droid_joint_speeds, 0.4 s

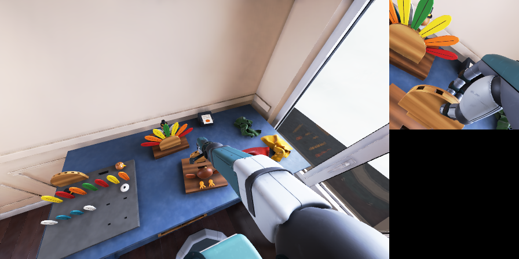R joints -82 26 112 1 3, 118 571 243, -3 7 -100, 18 98 7, 10, tips 15 34 124, 22 59 125, 4 60 125. Torso joints 667. Base. Head 70 50. Camera -34 246 855, 22 60 -77, 94 -34 0

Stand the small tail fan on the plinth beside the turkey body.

[0.07, 0.27, 0.00, -0.22, -0.04, 1.00, 0.003, -0.001, 0.001, 0.000, 0.000, 0.000, 0.000, -0.002, -0.001, 0.000, 0.000, 0.000, 0.000, 0.00, 0.00]
